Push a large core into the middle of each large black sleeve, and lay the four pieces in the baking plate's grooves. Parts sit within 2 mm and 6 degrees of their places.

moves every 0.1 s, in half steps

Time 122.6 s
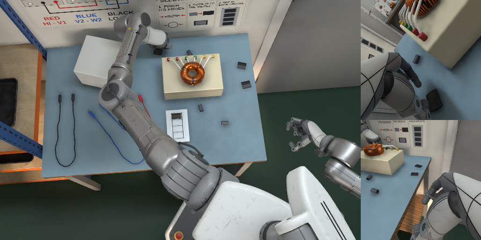C573 R595824332443582496493500600027t515521622i517581623m507547580r489543571e678773237 L470838437501598522400500507015t516471622i517427624m507453580r489456572e444763348

L493500494502502499500t500502500i500498500
L490508498502504499500t499505500i499495500
L489516500500504500500t499508500i499492500
L491518499500504500500t499507500
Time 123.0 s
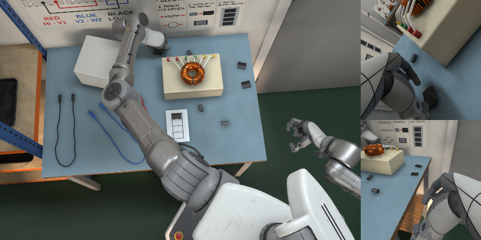C573 R595824332443582496493500600027t515521622i517581623m507547580r489543571e678773237 L468840437502597522400500510024t515477622i517421624m507453581r489456572e446763349

L495518498
L498516494
L500514496
L501510497
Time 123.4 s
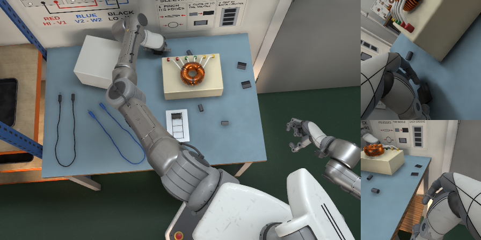C573 R595823332443582496493500600027t515521622i517581623m507547580r489543571e678773237 L468844437503597522401500511028t515480622i516419624m507453581r489456572e450765351

L501506497
hold
hold
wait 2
Lt500497500i500502500
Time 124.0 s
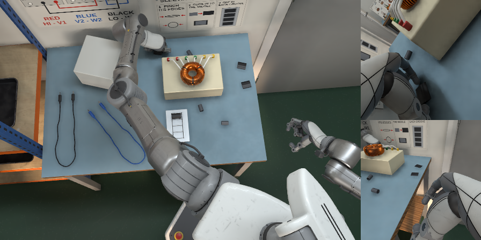C573 R595823332443582496493500600027t515521622i517581623m507547580r489543571e678773237 L468845437503597522401500511028t515480622i516419624m507453581r489456572e451765351

Lt501494500i501506500
Lt501491500i501509500
Lt502490500i501506500
Lt501496500i501505500
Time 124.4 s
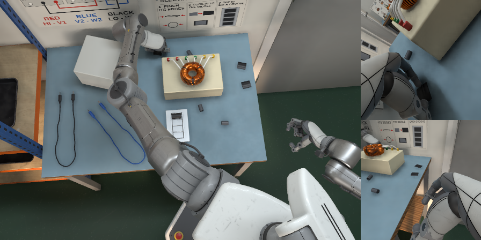C573 R595823332443582496493500600027t515521622i517581623m507547580r489543571e678773237 L468845437503597522401500511015t516471623i517426624m507453581r489456572e451765351

Lt500500499i500501500
Lt500498499i501505499m500500499r500500499
Lt500494498i501507497m500500496r500500497
Lt500494499
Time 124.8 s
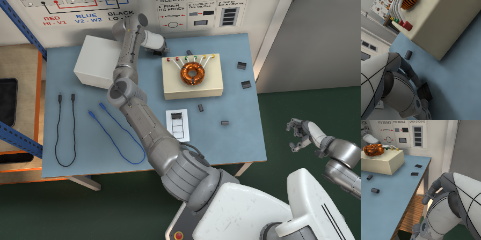C573 R595823332443582496493500600027t515521622i517581623m507547580r489543571e678773237 L468845437503597522401500511015t516472622i518427624m507453578r489456570e451765351

Lt501493499m500500496r500500497
Lt501493499m500500497r500500497
Lt501493498m500500497r500500497
Lt500494498m500500497r500500497
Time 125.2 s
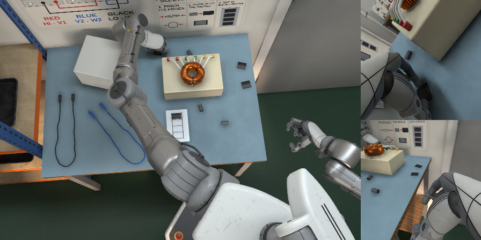C573 R595823332443582496493500600027t515521622i517581623m507547580r489543571e678773237 L468845437503597522401500511015t516471622i518427624m507453574r489456566e451765351

hold
Lm500500497r500499497
hold
Lm500500497r500499497
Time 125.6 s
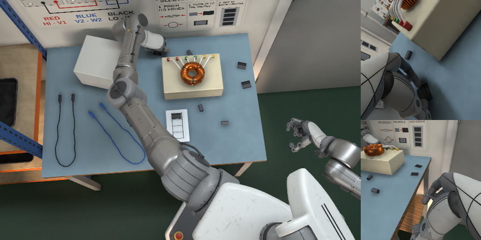C573 R595823332443582496493500600027t515521622i517581623m507547580r489543571e678773237 L468845437503597522401500511015t516471622i518427624m507453571r489455563e451765351

hold
Lm500499498r500499498
hold
L501494497
L503484497
L508460494501498502500
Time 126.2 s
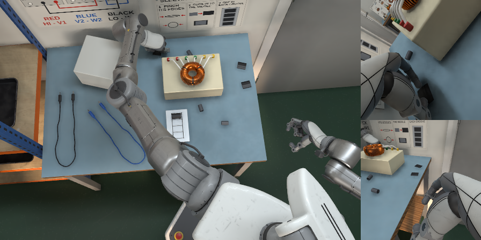C573 R595824332443582496493500600027t515521622i517581623m507547580r489543571e678773237 L468844437503597522401500511009t517467621i518432622m507452568r489454560e450765351

L519440490501494502500t500497500i500502500m500499500r500499500
L543430478502488499500t499502501i499498502m500501512r500502511
L500498496500500500500t500501501i500498502
Lt500497500i500502500m500500507r500502506
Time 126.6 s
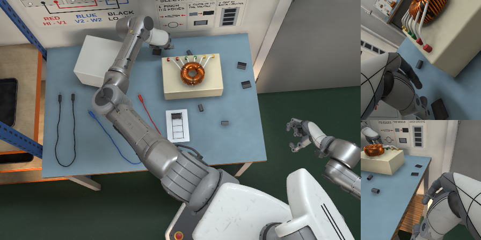C573 R595823332442582497493499600027t515521622i517581623m507547580r489543571e678773237 L471835435500597523400498507008t517467622i518432623m507454578r489456569e442763346

Lt500495499i501505498m500500497r500500497
Lt500495499m500500496r500500497
Lt500497499m500500497r500500497
Lt499504501i499496502m500500503r500500502
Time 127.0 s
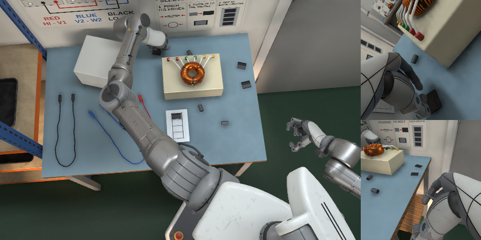C573 R595824332443582496493500600027t515521622i517581623m507547580r489543571e678773237 L470839437501597522400499509001t518462621i519437621m507453575r489456567e444763348

L497498497t499508501i499492502m499500505r500500505
L491504499502502499500t498511502i498490502
L489508500502504499500t498511501i498489501
L487510499t498511500i498489500
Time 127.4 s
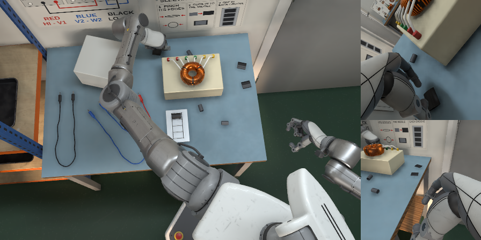C573 R595824332443582496493500600027t515521622i517581623m507547580r489543571e678773237 L468840437502597523401499510017t516473622i517426624m506453580r489456572e446764348

L491510499500502500500
L495510498
L498512496500502500500
L498514496
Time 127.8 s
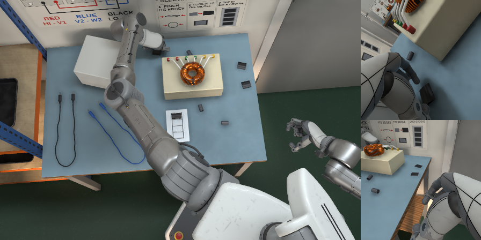C573 R595823332443582496493500600027t515521622i517581623m507547580r489543571e678773237 L466843437502597523401500511028t515480622i516418624m506453580r489456572e449764350

L501512497
L501508497
L500504496
hold
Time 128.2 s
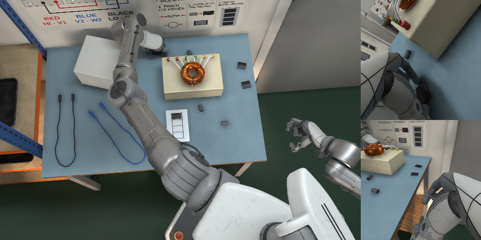C573 R595823332443582496493500600027t515521622i517581623m507547580r489543571e678773237 L466845437503597523401500512028t515480622i516418623m506453580r489456572e451765351

hold
hold
Li500501500
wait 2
Lt500498500i500502500
Lt501494500i501506500
Lt501491500i501509500
Lt500499500i500501500
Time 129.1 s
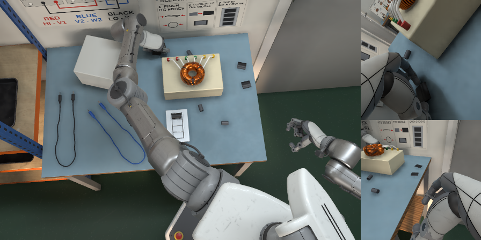C573 R595823332443582496493500600027t515521622i517581623m507547580r489543571e678773237 L466845437502597523401500511023t515476622i517422623m506453580r489456572e451765351

Lt500497499i500504499m501500498r500500497
Lm501500496
Lt500497500r500500497
Li500502500m500500497r500500497
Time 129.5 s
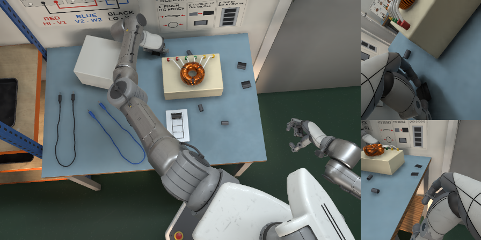C573 R595823332443582496493500600027t515521622i517581623m507547580r489543571e678773237 L466845437502597523401500511017t516473621i518426623m507453576r489456569e451765351

Lt500498500m500500497
Li500502500r500499498
L502496495500498500500t500497500
L501498493498496501500
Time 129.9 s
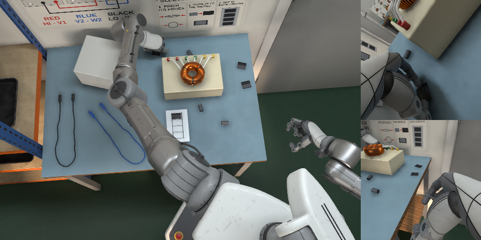C573 R595823332443582496493500600027t515521622i517581623m507547580r489543571e678773237 L467845437502597523401500511016t516472622i518427623m507453574r489455566e450765351

L498498490496494500500i500502500
L496498486491490499500i500503499
L496498484489486500500t500497499
L494498481487484501500
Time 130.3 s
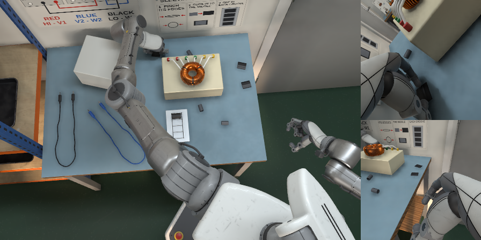C573 R595823332442582496493500600027t515521622i517581623m507547580r489543571e678773237 L466845435501598518400500504016t516472622i518427623m507453574r489455566e449765350

L491498480487482499500
L492498482487482499500t500496499i501504499m500499499r500500499
L495498483489484500500t500496499r500500498
L496498486491490499500t500496499
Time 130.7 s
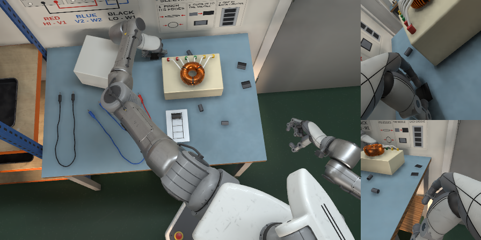C573 R595823332442582496493500600027t515521622i517581623m507547580r489543571e678773237 L464845431499600508400500492016t516472622i518427623m507452573r489455565e445765347

L498498490495494498500t500496499m500500499
L500498494497496499500
hold
hold
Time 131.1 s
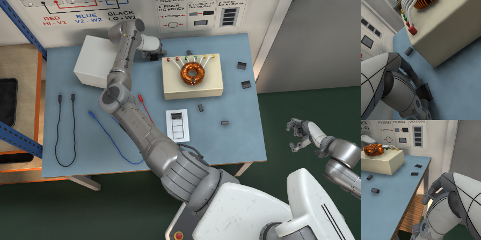C573 R595823332443582496493500600027t515521622i517581623m507547580r489543571e678773237 L464845430500600505401500488016t516472622i518427623m507452572r489455564e445765346

L501498497t500497499
Lt500498500i500502500
Lt500501500i500499500
hold
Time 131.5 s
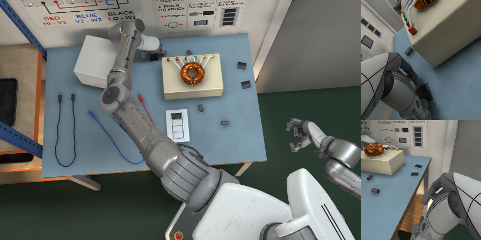C573 R595823332443582496493500600027t515521622i517581623m507547580r489543571e678773237 L464845430500600506401500488016t516472622i518427623m507452572r489455564e445765347

Lt500501500
L501498497t500502500i500498500
Lt500503500i500497500
Lt499505500i499495500m500500501r500500501
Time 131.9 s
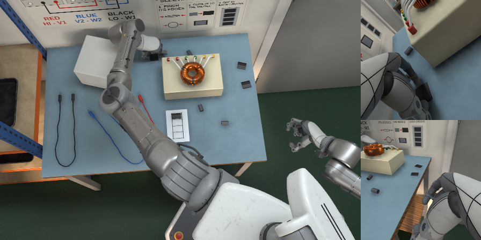C573 R595823332443582496493500600027t515521622i517581623m507547580r489543571e678773237 L464845430500600506401500488019t516474622i518425623m507452572r489455564e445765347

Li499495500m500501505r500501504
Li499497500m500500506r500501505
Lm500500506r500501505
L501494497
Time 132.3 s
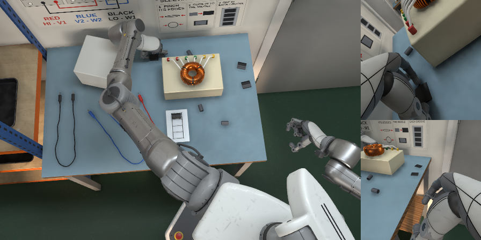C573 R595823332443582496493500600027t515521622i517581623m507547580r489543571e678773237 L464845430500600506401500488025t515478622i517420623m507453578r489456569e445765347

L501492497r500500502
L507476497
L518456497500498500500
L539454499497496499500
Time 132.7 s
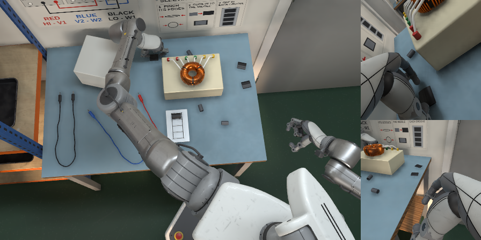C573 R595824332442582496493500600027t515521622i517581623m507547580r489543571e678773237 L465843430499600506401500488025t515478622i517420623m507453580r489457571e442764345

L562472502495494498500
L574486506493494499500m500500501e520500517
L577490507493492499500
L577488507495492498500
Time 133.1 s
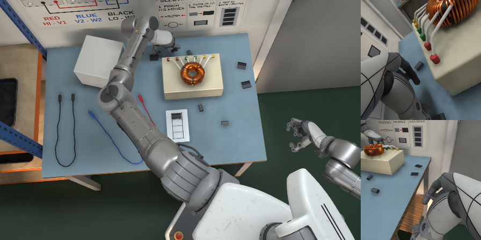C573 R595824332442582496493500600027t515521622i517581623m507547580r489543571e678773237 L479837432500600501401500483025t515478622i517420623m507453580r489456571e444763347

L578488504495490498500
L577486502492484497500
L574488501492478497500
L566488502492472497500
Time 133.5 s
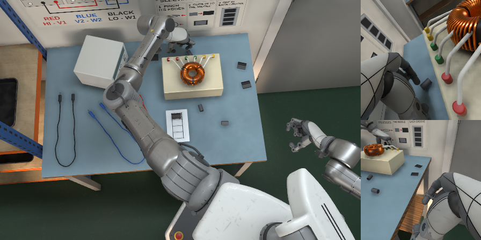C573 R595823332443582496493500600027t515521622i517581623m507547580r489543571e678773237 L493836432501600496403500474025t515478622i517420623m507453580r489456571e448765349

L555488501491468495500
L533490497494476496500
L514494496
hold
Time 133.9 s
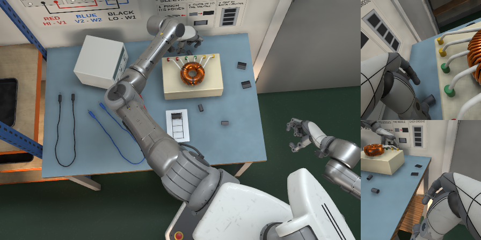C573 R595823332443582496493500600027t515521622i517581623m507547580r489543571e678773237 L503834433504599491410500457025t515478622i517420623m507453580r489456571e448767348

hold
hold
L501498497500498500500
L501502497t500498500i500502500
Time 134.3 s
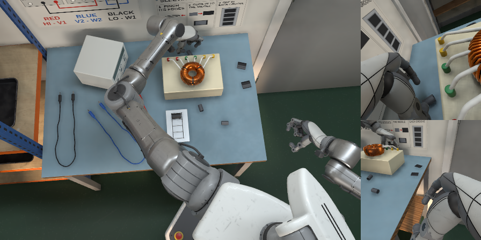C573 R595823332443582496493500600027t515521622i517581623m507547580r489543571e678773237 L503834433505599491410500457025t515478622i517420623m507453580r489456571e448767348

L499518498498496501500t501495500i501504500
L497532499497494499500i501504500
L497538499t500499500i500501500
L499538498499496498500t500495499i500506499m500500498r500500499
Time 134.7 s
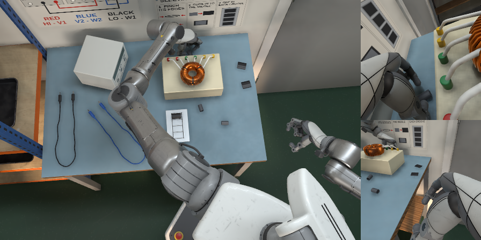C573 R595823332443582496493500600027t515521622i517581623m507547580r489543571e678773237 L502841433506599490411500454019t516474622i517424623m507453580r489456571e451769348

L499532498500498500500t500499500i500501500m499500500r500500501
L501524497t500497500i500503500m499500500r501500500
L501510497t500501501i500499501m500500501r500500501
hold
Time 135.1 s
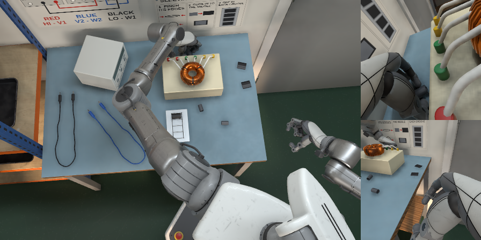C573 R595823332443582496493500600027t515521622i517581623m507547580r489543571e678773237 L503846433506599489411500453016t516472622i518427623m507453580r489457571e453772348

hold
Lt500498500i500502500
Lt501495500i500505500
hold
Lt501495500i501505500
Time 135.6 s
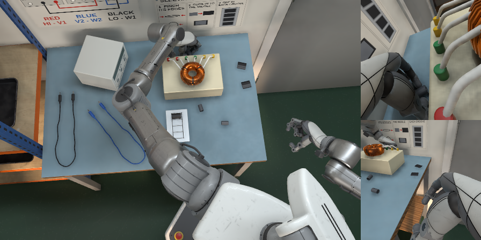C573 R595823332443582496493500600027t515521622i517581623m507547580r489543571e678773237 L503846433506599489411500454010t517468622i518430623m507453580r489456572e453772348

Lt501495500i501505500
Lt501495500
Lt501495500i500505500
Lt500498499i500502499
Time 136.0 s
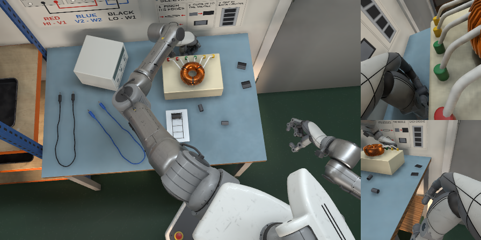C573 R595823332443582496493500600027t515521622i517581623m507547580r489543571e678773237 L503846433506599489411500453004t517464623i519433624m507453580r489456572e453772348

Lt500496498i500505498m500500498r500500498
Lt500493497i501507496m500500496r500500497
Lt500493497r500500497
L501488497t500492498i501507498m500500497r500500497
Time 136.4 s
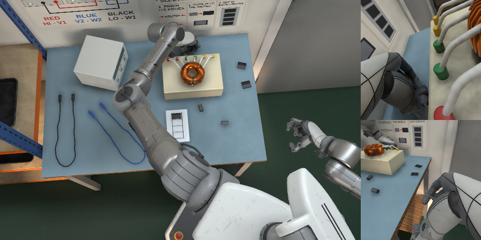C573 R595823332443582496493500600027t515521622i517581623m507547580r489543571e678773237 L503846433506599489411500453003t517463622i519435623m507453577r489456569e453772348

L507462497503506501500t500492498m500500497r500500497
L518442497505516502500t500492498m500500497r500500497
L538442497510534502500t500493498i501507497m500500497r500499497
L557446496510544504500t500493498m500500497r500499497
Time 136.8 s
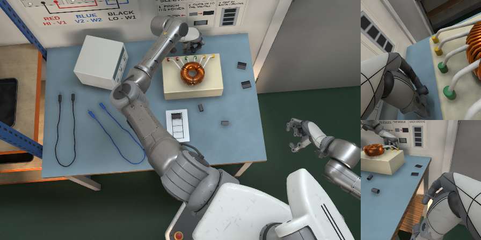C573 R595823332443582496493500600027t515521622i517581623m507547580r489543571e678773237 L506837433503600493406501465003t517463622i518435624m507453573r489456565e452768350

L573438493510536502500t500493498m500500497r500499497e525474533
L580424488507522501500t500493497m500500497r500499497e516474528
L576412485503506501500t500492497m500499497
L574412480500492500500t500492497r500499498
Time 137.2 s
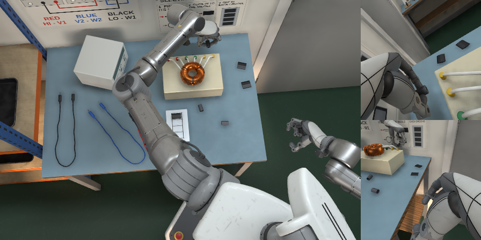C573 R595824332442582496493500600027t515521622i517581623m507547580r489543571e678773237 L523820431500600498402500481003t517463622i518435623m507452569r489455561e455763355

L574418469497480499500t500493498r500499499
L574436454497468499500t500493498
L572468433497456499500t500493498
L566500416498448496500t500493497
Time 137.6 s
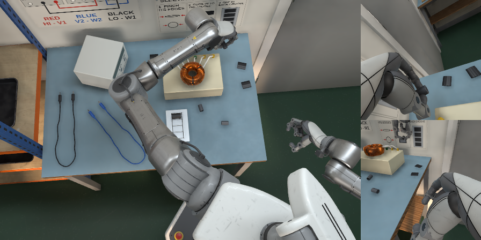C573 R595824332442582496493500600027t515521622i517581623m507547580r489543571e678773237 L538810421501600496410499456004t517463622i518435623m507452568r489454560e452763353

L555526405498444496500t500493497
L544544403498444496500t500493498e513594438
L539556403499444498500t500493498
L537560406499444498500t500493498
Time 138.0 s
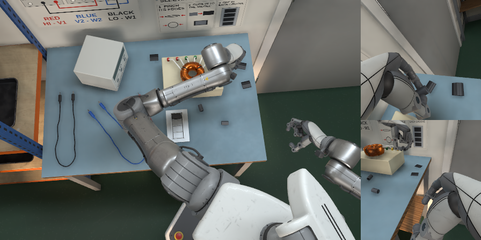C573 R595823332442582496493500600027t515521622i517581623m507547580r489543571e678773237 L548819402505600497434501425004t517463622i518435623m507452568r489454560e453780341

L534560405499446498500t500493498
L533562404499446498500t500493498
L533560404499448498500t500493498
L534556401498452501500t500493497
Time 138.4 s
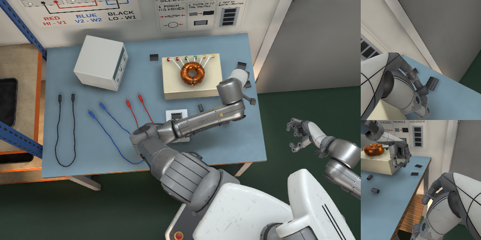C573 R595823332442582496493500600027t515521622i517581623m507547580r489543571e678773237 L554830385508600498463501407004t517463622i518435623m507452568r489454560e463800323

L533552399497456499500t500493497
L532548400497466499500t500493498
L528542406498482496500t500493498
L520536424498496496500t499493498e508518447
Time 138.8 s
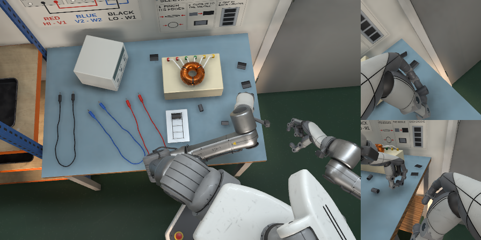C573 R595823332442582496493500600027t515521622i517581623m507547580r489543571e678773237 L561840363511599499487501401004t517463622i518435623m507452568r489454560e474811304

L510538457t500493498
L502536484t499493498
L499522498t499493498
Lt499493498
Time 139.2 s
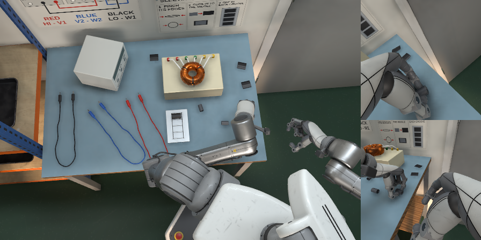C573 R595824332442582496493500600027t515521622i517581623m507547580r489543571e678773237 L562846360512599499486500401004t517463622i519435623m507452568r489454560e473812299

Lt499493498
Lt499492497
Lt499492497
Lt499492497
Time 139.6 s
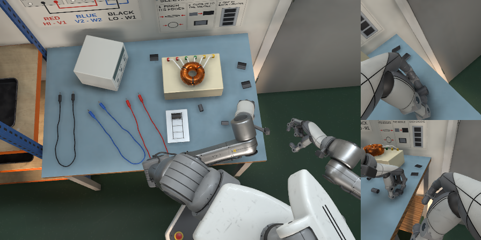C573 R595823332442582496493500600027t515521622i517581623m507547580r489543571e678773237 L562846360512599498486500401004t517463622i519435623m507452568r489454560e473812299

L498500501t499493498
L496500502t499493498
Lt499493498
Lt499493498
Lt499493498
Lt499493498
Lt500497499i501503499
Lt500501500i500499500
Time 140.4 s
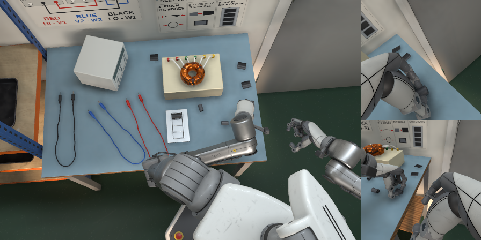C573 R595823332442582496493500600027t515521622i517581623m507547580r489543571e678773237 L562846360512599498486500401004t517463622i519435623m507452568r489454560e473812299

hold
Lt500501500
Li500499500
Lt500502500i500498500
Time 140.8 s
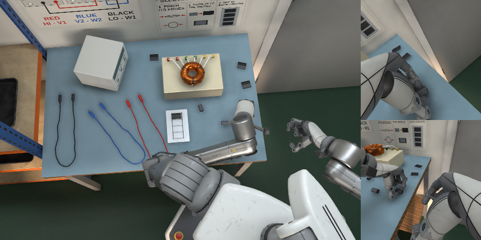C573 R595823332442582496493500600027t515521622i517581623m507547580r489543571e678773237 L561846360512599498486500401006t517465622i519434623m507452568r489454560e473812299

Lt499506500i499493500m500500502r500501502
Lt498511500i498489500m500501506r500501505
Lt498515500i498485500m500500506r500501506
Lt498516500i498485500m500500507r500501506
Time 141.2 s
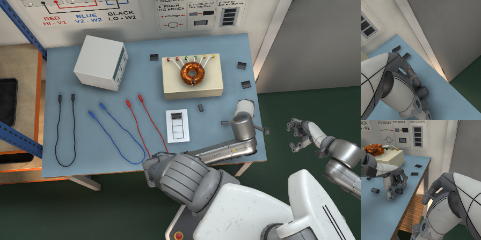C573 R595823332442582496493500600027t515521622i517581623m507547580r489543571e678773237 L561846360512599498486500401021t516475622i517423623m507453573r489455565e473812299

Lt498513499i498488500m500500506r500501505
Lr500501504
Lm500501503r500501503
Lt500495501i500505501
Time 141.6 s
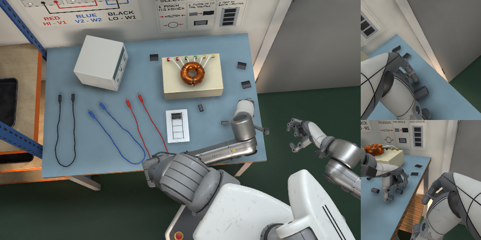C573 R595823332442582496493500600027t515521622i517581623m507547580r489543571e678773237 L561846360512599498486500401038t514487621i516412623m507453579r489456570e473812299

L500496500t501490501i501510500m500500499r500500499
L499494498t501487500i501513499m500500496r500500497
L491474499500506500500t501489499i502510498r500500497
L478450499500512500500t500493499m500500497r500500497
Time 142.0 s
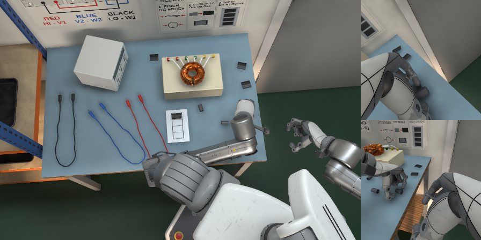C573 R595824332442582496493500600027t515521622i517581623m507547580r489543571e678773237 L561844360511599498485500401020t516475622i517425622m507453577r489457568e472812300

L449446502500528500500t499505501i499494502m500500504r500500503e426466531
L418464502500546500500e373438538
L403478502500558500500
L404484499500562500500
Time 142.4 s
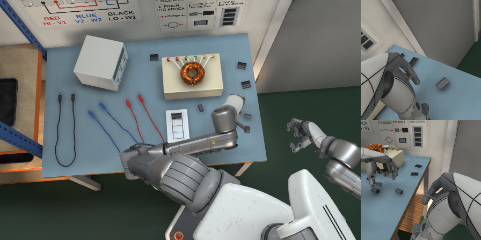C573 R595823332442582496493500600027t515521622i517581623m507547580r489543571e678773237 L547836361510599496457500410027t515479622i517419624m507453580r489457571e450801306

L412488498500562500500
L420492497500562500500
L426496494500562500500
L430498493498560501500
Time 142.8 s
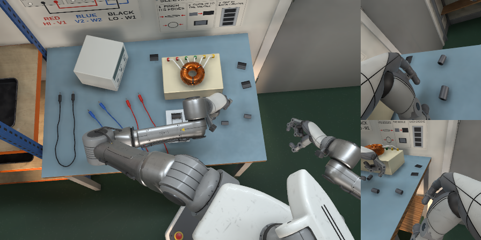C573 R595823332442582496493500600027t515521622i517581623m507547580r489543571e678773237 L532834360507600493426500433027t515479622i516419624m507453581r489457571e426774315

L430500493497560499500
L428502494497562499500
L426500499497554499500
L425498503498544501500
